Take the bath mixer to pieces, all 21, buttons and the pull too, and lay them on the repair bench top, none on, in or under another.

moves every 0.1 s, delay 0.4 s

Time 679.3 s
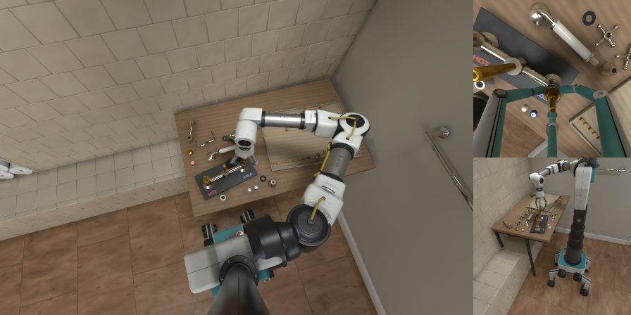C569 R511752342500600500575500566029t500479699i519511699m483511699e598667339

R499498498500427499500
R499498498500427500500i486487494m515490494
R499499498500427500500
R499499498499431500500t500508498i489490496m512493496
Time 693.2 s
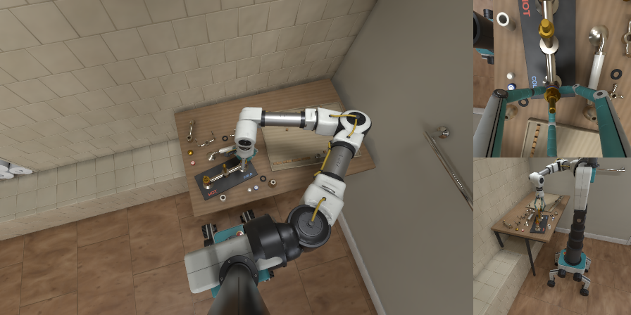C569 R511752342500600500491500600028t500480699i518512699m482510699e598665339

R499497498499462500500
Rm516490494
Rt500511497i487492495m513492495
Rt500508498i489493497m510493497
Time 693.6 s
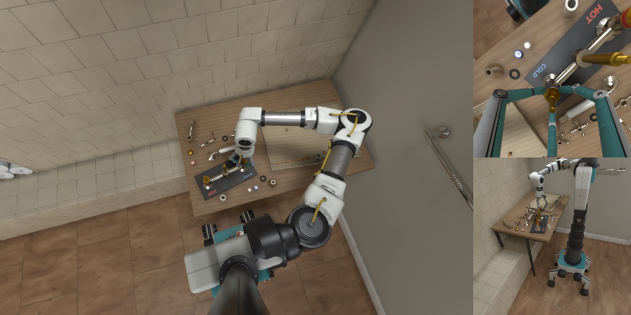C569 R511751342500600501420500560028t500479699i518511699m483510699e597663340

hold
R500498499
R500494499i489493496
R500488499501501500500
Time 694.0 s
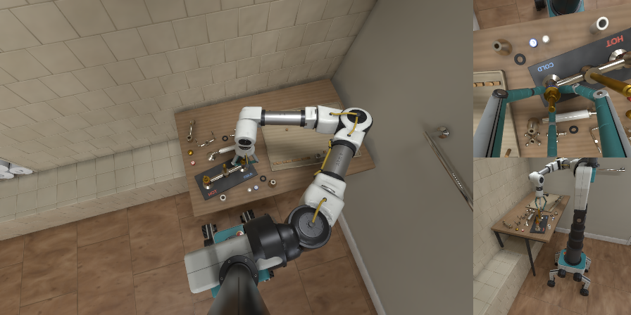C569 R510751342500600500408500540028t500479699i518510699m483510699e597662340

R500479499501505500500
R500473500500513500500
R504476504500529500500t500509498i488493496m511492496
R509486508500545500500t500511497i486492495m513491495e513494492
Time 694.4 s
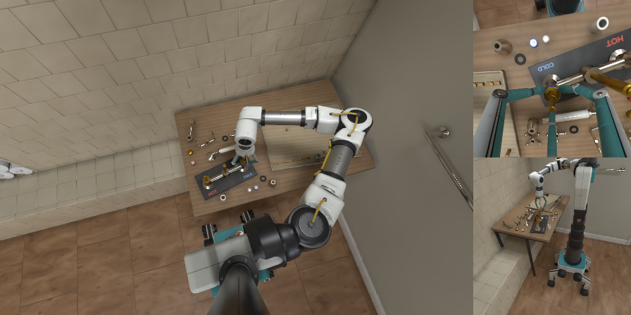C569 R511750342500600500408500540029t500479699i519511699m483510699e598662340

R514499512500557500500t500512496i485491494m515490494e515498490
R516508515500561500500t500513496i484490494m516490494
R518517517500563500500i485490494
R519522518500563500500
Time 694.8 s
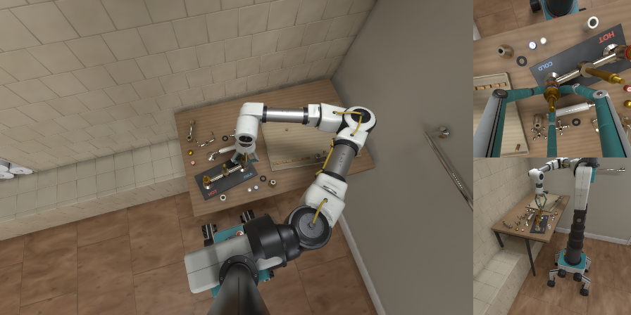C569 R511744343500600500414500552029t500479699i518511699m483510699e599660339

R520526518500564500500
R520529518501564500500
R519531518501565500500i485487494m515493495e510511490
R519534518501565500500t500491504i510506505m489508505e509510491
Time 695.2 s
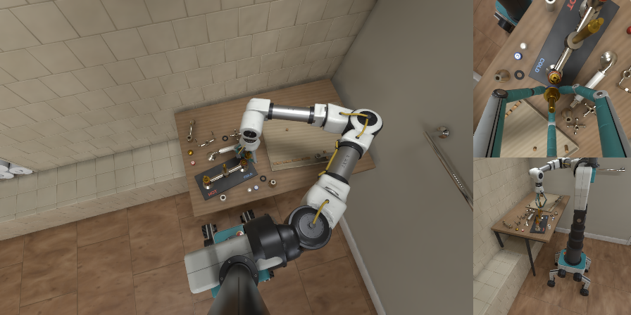C569 R517746348500600500474500597028t500479699i518511699m483509699e604661335

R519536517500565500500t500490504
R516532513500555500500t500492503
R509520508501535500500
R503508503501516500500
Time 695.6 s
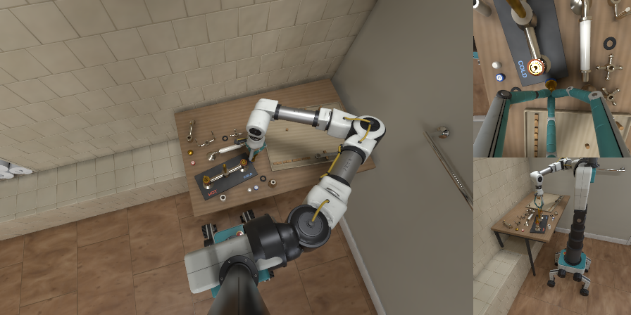C569 R524756355500600500546500589001t500490696i506501694m495501695e608665332

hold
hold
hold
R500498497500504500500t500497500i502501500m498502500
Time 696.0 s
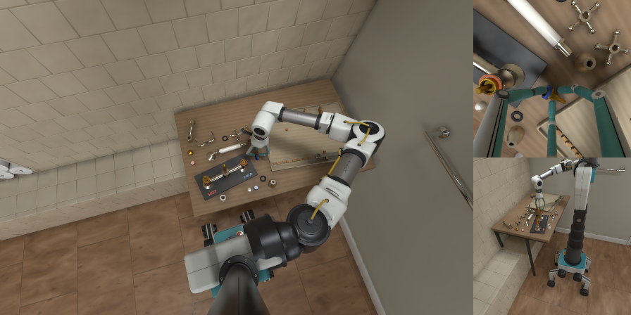C569 R528766359500600500587500550026t500480700i517510699m483510700e608668331

R501497495500508500500
R502498492500512500500t500495500i504503500m495503500
R502499491501513500500t500498500i502501500m498501500
R501501492501512500500t500495500i505503500m495502500
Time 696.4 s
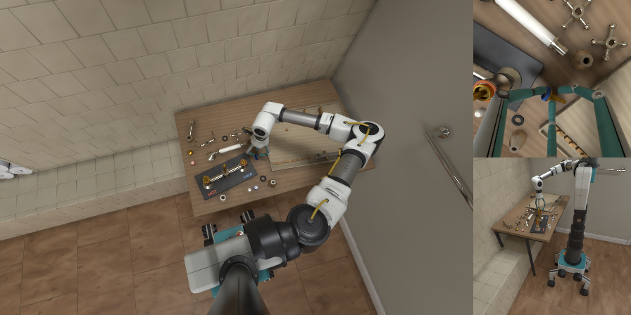C569 R528766359500600500588500547028t500479700i518510700m483510700e609668331

R501504494500510500500
R500508496
R500511497
R499512498
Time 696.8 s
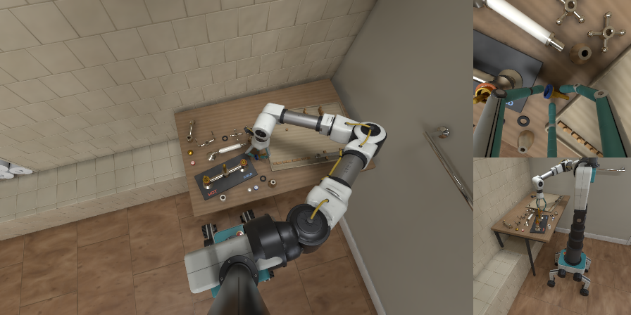C569 R529766357500600500594500535037t500475700i521513700m478513700e610668330

R499511499
R499510499
R500508499
hold
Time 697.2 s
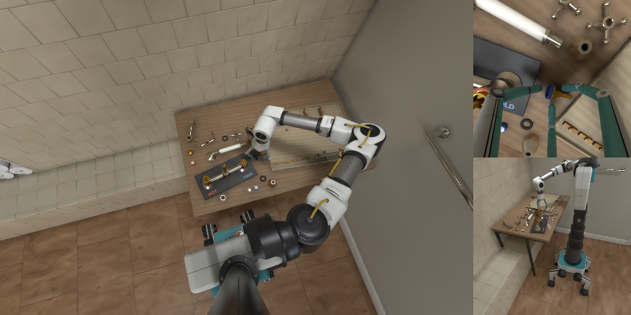C569 R529770356500600500595500530043t500472700i524514700m476514700e610670330

hold
hold
Rt500503500i497498500m503498500
Rt500505500i496497500m505497500
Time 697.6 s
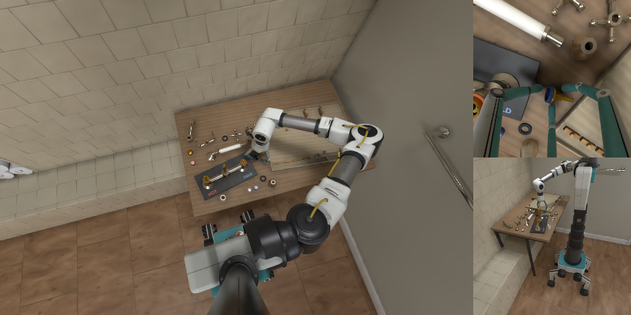C569 R529773356500600500595500530044t500472700i524514700m476514700e609671330

Rt500505500i496497500m505497500
Rt500505500i496497500m505497500
R499499499t500505500i495498500m505497500
Rt500505500i495498500m505497500
Rt500505500i495498500m505497500
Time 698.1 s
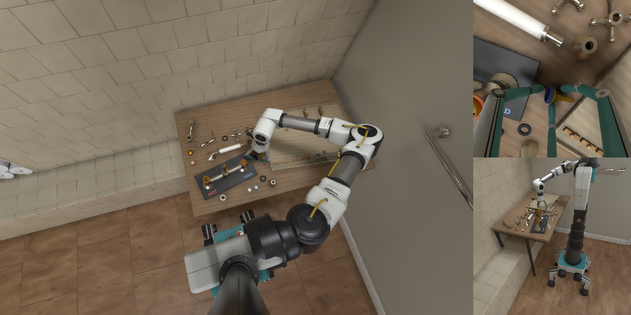C569 R530773356500600500595500530036t500476700i521512700m479512700e609671330

Rt500505500i496497500m506497500
Rt500505500i500500499m501500499
Rt500505500i500500499
Rt500505500
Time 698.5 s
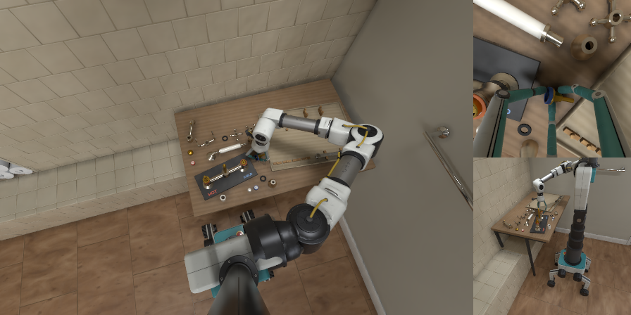C569 R529773356500600500595500530023t500482700i516510700m485508700e609671330

Rt500504498i492496498m509495498
Rt500508496i486492495m515491495
hold
Ri487494496m513495496
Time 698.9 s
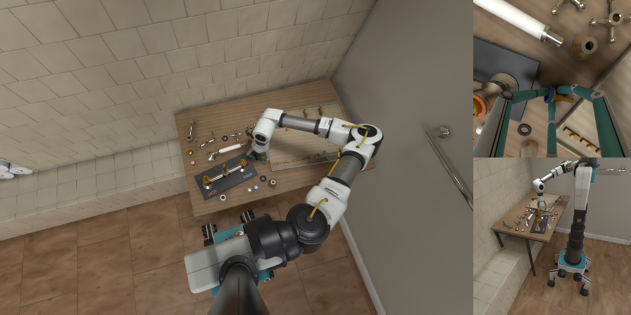C569 R529773356500600500595500530019t500488700i517509699m485508700e609671330

Ri487495496m514495495
Rt500504499
hold
hold
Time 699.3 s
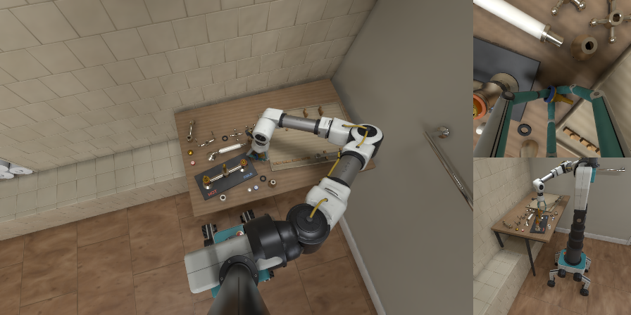C569 R529773356500600500595500530012t500492697i515507699m488505699e609671330

R500496499
R500493499
R499489499
R499487499t500503499i486496496m515496495
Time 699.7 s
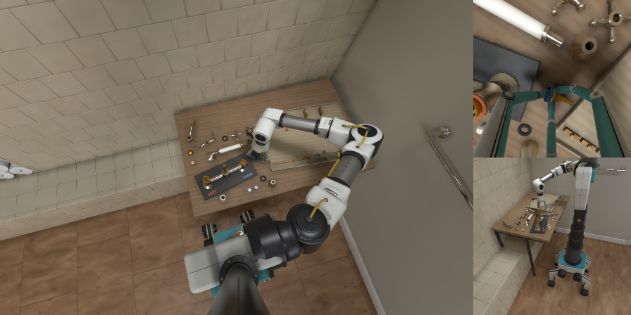C569 R529773356500600500595500530012t500493697i515507699m488505699e609671330

R499487499
R499489499i485496495m516496494
R499492499t500505498i483495494m518495493
Rt500506498i481494493m520494492
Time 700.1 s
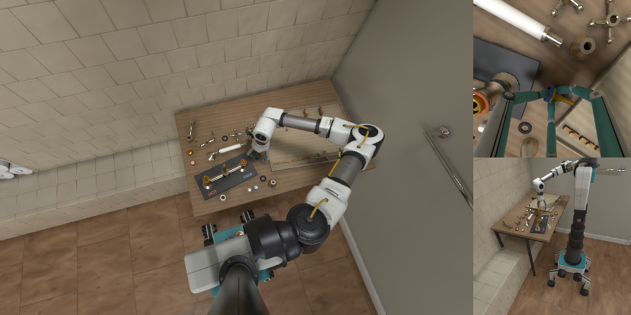C569 R529771356500600500595500530012t500493697i515506699m488505699e610670330

Ri480493493
Rm521493492
Ri480494493
Rm521494492
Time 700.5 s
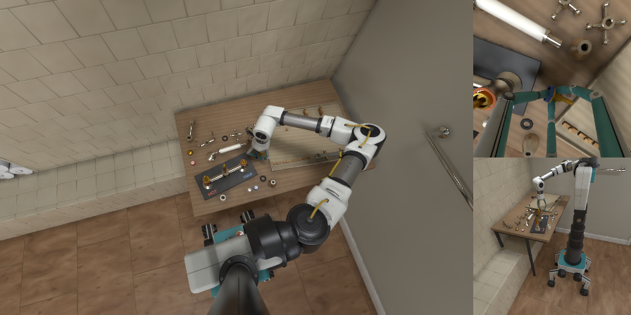C569 R529768356500600500595500530011t500494697i515506699m488505699e610669329

R500498498501497500500
R500497498501492500500t500504499
R500497497500483500500
R501497497500473499500
R501498496500463499500i479494492
R502499496500454500500e503495498
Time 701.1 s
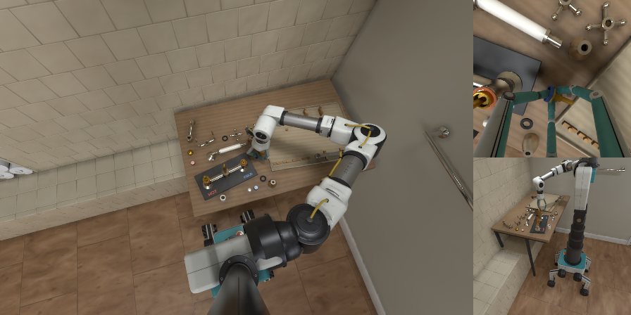C569 R530768356500600500595500531011t500494697i514506699m488505699e610669329

R502500495500449500500t500504499e503494498
R502501496500447500500m522494492
R502503496500450500500t500503499
R502505496500456500500
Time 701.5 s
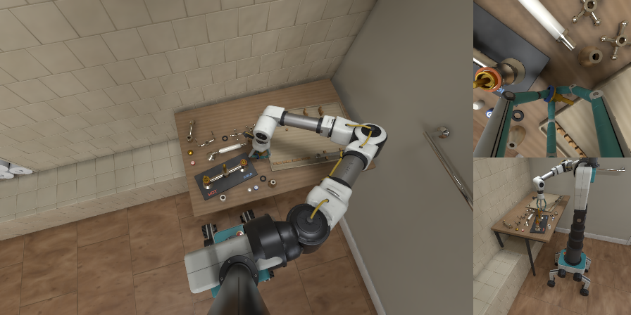C569 R530768356500600500576500565011t500494697i514506699m488505699e611668329

R501506497500466500500
R500506498500477500500
R500506498500487500500i479495492
R500506498
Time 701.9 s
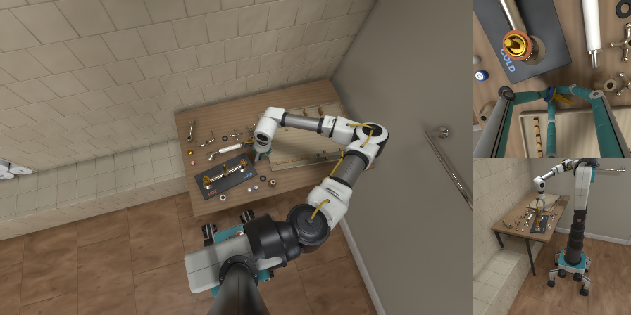C569 R531769355500600500528500596011t500493697i514506699m488505699e611668329

R500505498
R499504499t500502499m522495491
hold
Rt500502500
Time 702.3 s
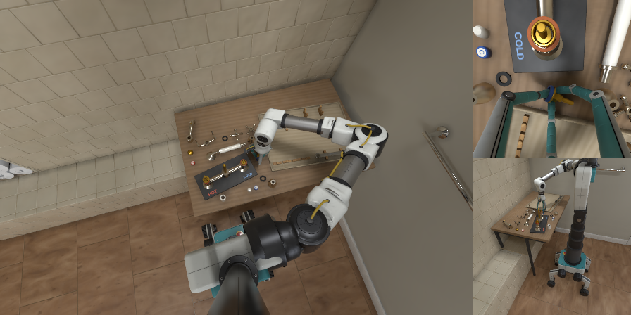C569 R531772354500600500507500600011t500493697i514507699m488505699e611668329

hold
hold
Rt500501499i489497496m512498496
Rt500500499i500500501m500500501
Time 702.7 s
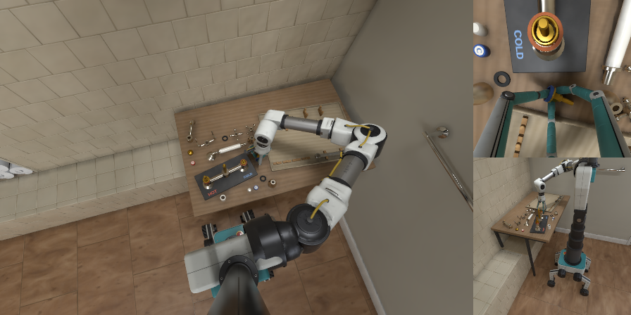C569 R531773354500600500507500600011t500493697i514506699m488505699e611669329

Rt500499500i501500500m499500500
Rt500498501i501501500m499501500
Rt500497500i501501499m499501499
Rt500497500i502501499m498501499
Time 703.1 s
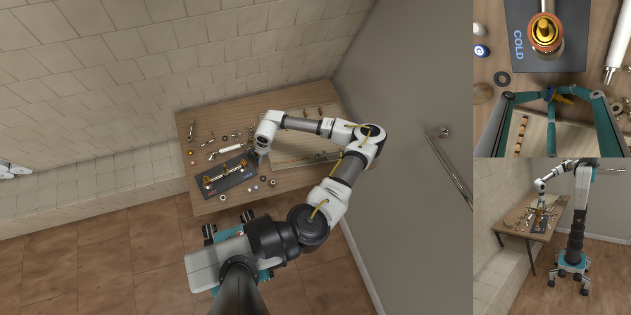C569 R531773354500600500507500600012t500493697i515507699m487506699e611669329

Rt500488501i506505500m493505500
Rt500485501i509506500m491506500
Rt500487501
Ri502502500m497503500
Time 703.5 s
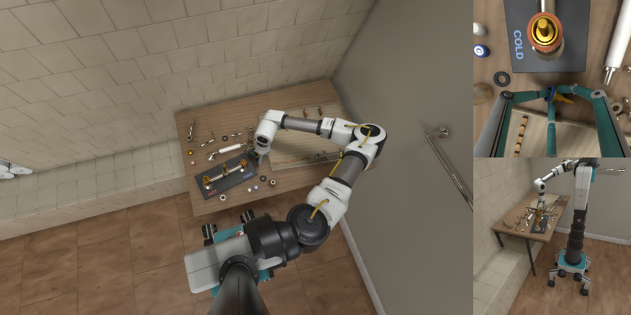C569 R531773354500600500507500600017t500490697i517508699m485507699e611669329

Rt500497501
hold
hold
hold
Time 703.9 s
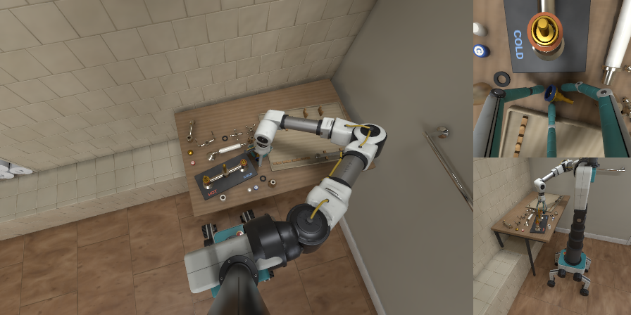C569 R531773354500600500507500600042t500473699i525514699m477513699e611669329

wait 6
R500497499
R500493499
R499488499
R499482499
R498473498
R497462497
R491454493t500506500i496498500m504498500
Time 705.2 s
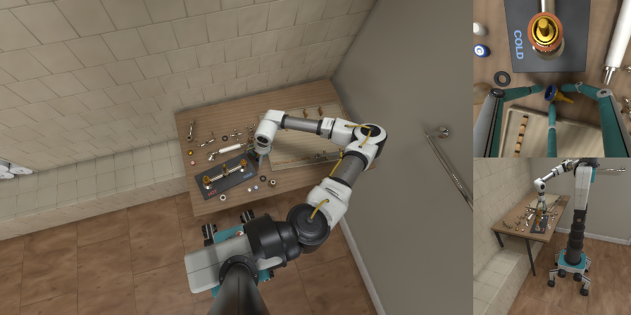C569 R531772354500600500507500600042t500472700i524514699m477514699e611668329

R481451488500499499500t500511500i491495500m509495500e495484507
R470453482t500512500i490495501m510494501e485485515
R461458478t500505500i491495500m508495500
R459465476t500504500i496498500
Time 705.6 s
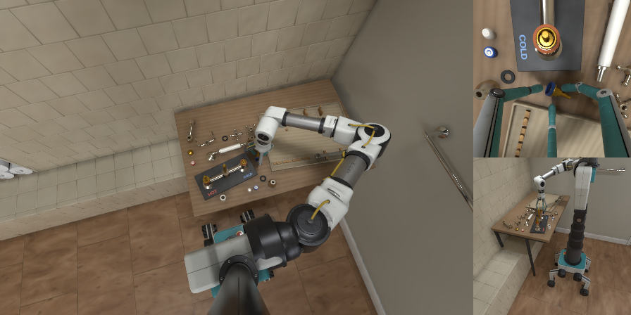C569 R531763354499600500507500600042t500473700i524514699m477514699e612665328

R461474476500499500500t500504499i497498499m504498499
R469484480t500511497i489494496m511493496
R477493485t500502499i497498499m503498499
R487499491t500497501i502501501m497502501
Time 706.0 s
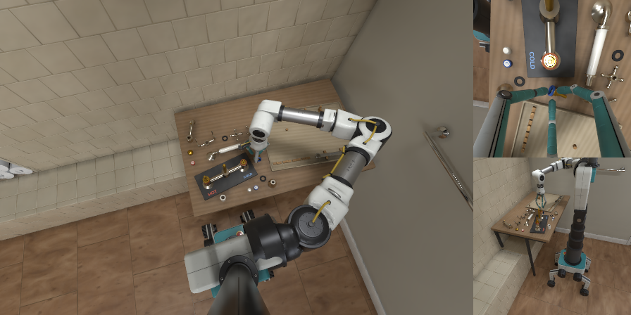C569 R521748349500600500506500600017t500485700i513508699m488507700e606660334

hold
R498500498
hold
hold
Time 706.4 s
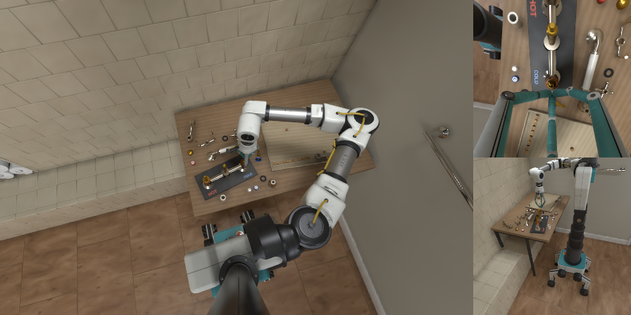C569 R512743343500600501505499600003t500491698i507504697m494503698e599660339

R499500499
R499502499
R499504499
R499505499
R499506499
R500506499
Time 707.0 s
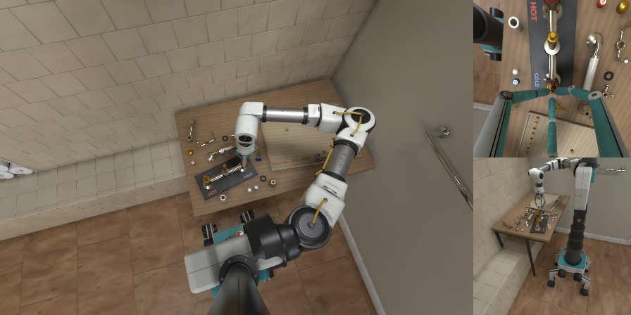C569 R511743342500600500506500600012t500487699i511506699m489506699e599661340

R500507499
R499506498
R499507498
R499506498
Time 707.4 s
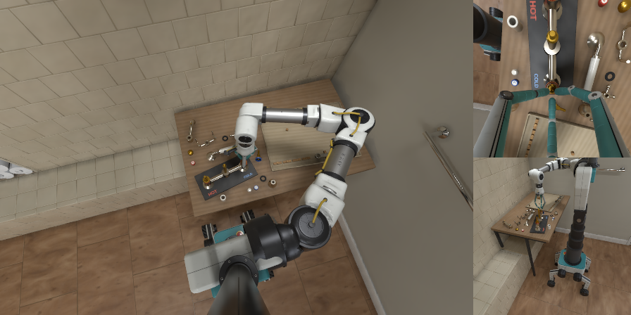C569 R511745342500600500506500600012t500487699i511506699m489506699e598662340

R499507499
R499506499
R499506499
R499506499
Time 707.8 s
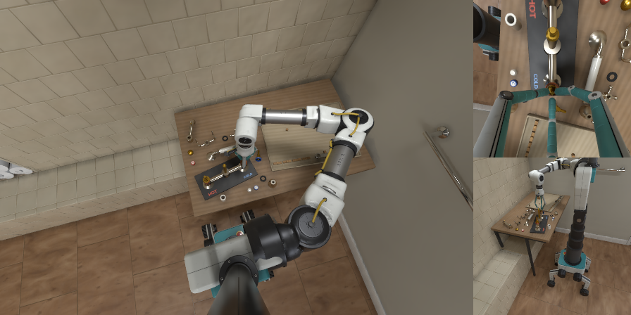C569 R511748342500600500506500600012t500487699i511506699m489506699e598663340

R500506499
R500506499
R499504498
R499499498
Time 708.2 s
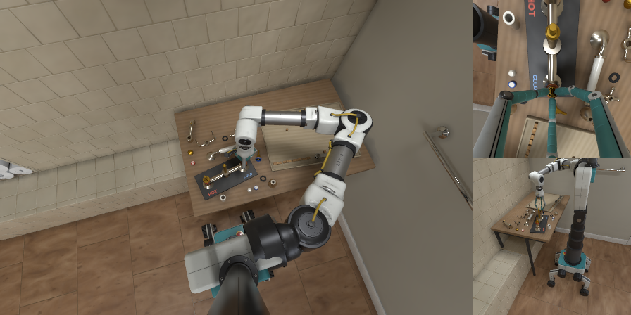C569 R511750342500600500505500600012t500487699i511506699m489506699e598664340

hold
R499498499m499500501
Rm499500501
hold
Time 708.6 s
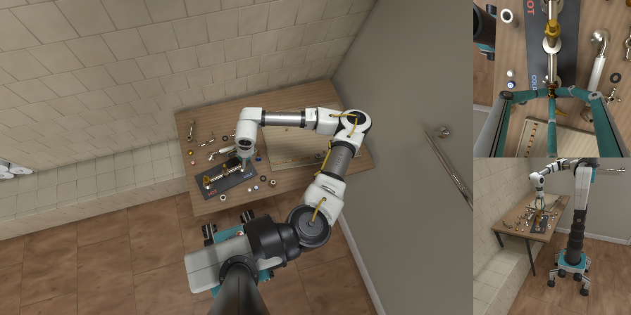C569 R511752343500600501506499600012t500487699i511506699m489506698e598664340

Rm499500501
Rm499500501
R500498498
R500497498t500503500i497499500m503498500
Rt500504500i496498500m505497500
R499497499t500504500
Rt500504500i496498500m505497500
Rt500501500i500499500m502499499
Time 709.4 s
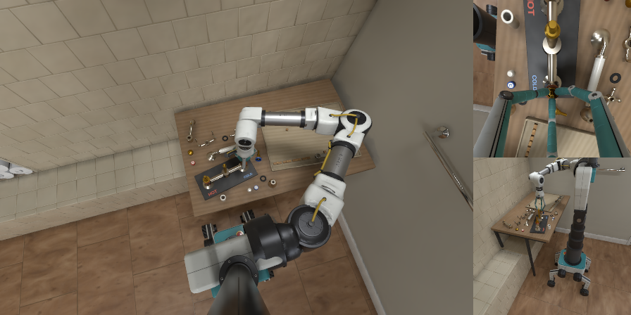C569 R511751342500600500505500600013t500487699i511506699m489506700e598664339

Rt500504499i494496498m507496497
Rt500508496i489494495m512493494
Rm511494495
R499498498t500507497
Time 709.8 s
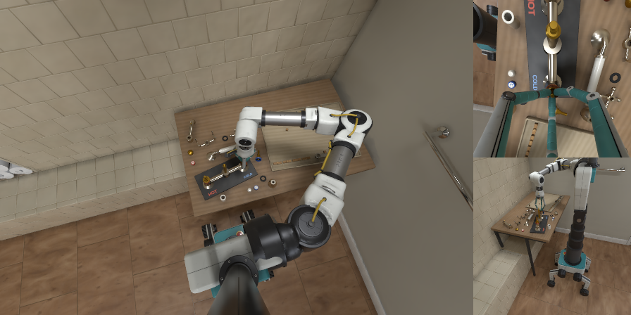C569 R511751342500600500505500600005t500491700i509505700m493504701e598664339

R499493498
R499488499
R498482501500504500500
R495482507500510500500
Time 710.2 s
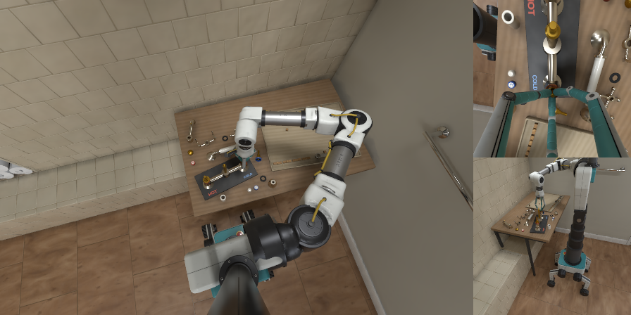C569 R511751342500600500505500600003t500492698i508505699m494503699e598664339

R489488520500520500500
R481497533500529500500
R475505547500536500500
R471511554500538500500
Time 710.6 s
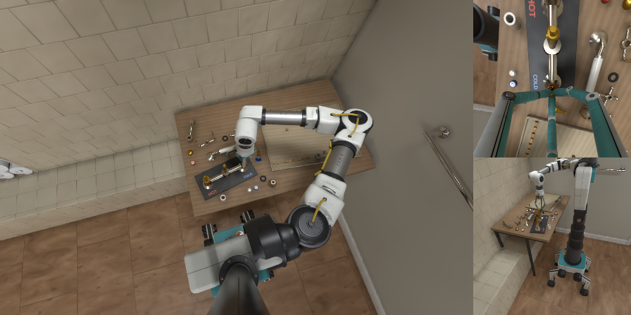C569 R510747342500600500507500600003t500492698i508505699m494503699e598662340

R470514557500538500500
R469517557501536500500e464508515
R469518556501536500500
R470521556502535500500
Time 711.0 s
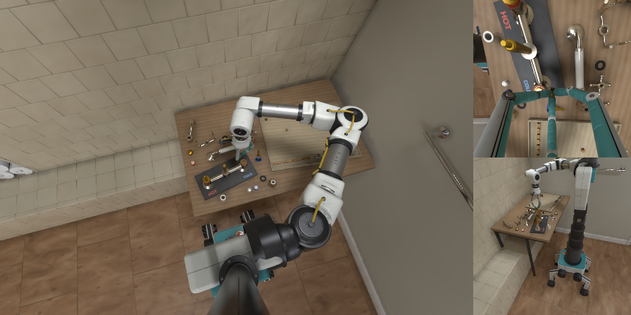C569 R504746354500600500539500592003t500492698i508505699m494503699e590664344

R470523555502536500500
R472526554502536500500
R474528549502535500500
R478530540501532500500
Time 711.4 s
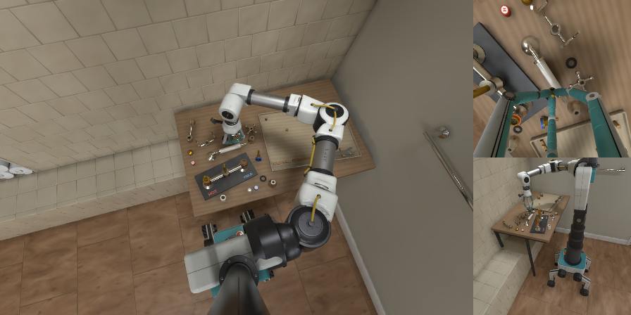C569 R494752373500600499574501568003t500492698i508505699m494503699e576667349

R485529527502525501500t500506498i489495495m511495496
R491526515502518501500
R496519506
R499513502501504500500
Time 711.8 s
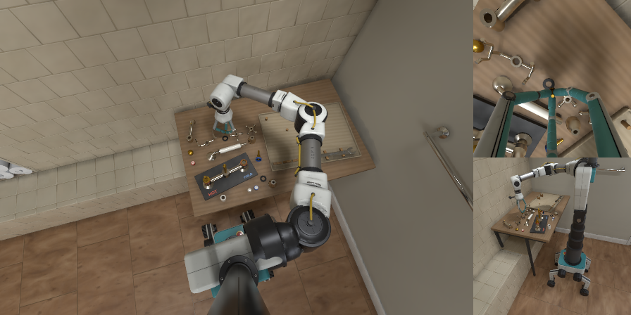C570 R486761390501600499595500532003t500492698i508505699m494503699e561673351

hold
hold
R499499499501500500500
hold
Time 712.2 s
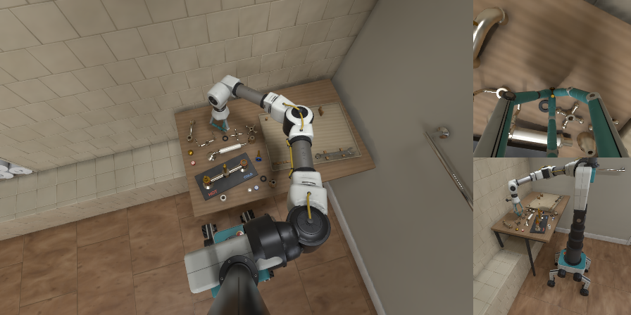C570 R483770396500600500599500513003t500492698i508505699m494504699e557677351

hold
Rt500505498i490495496m510496496
Rt500502499i495498498m505498498
Rt500499500i501500500m499500500
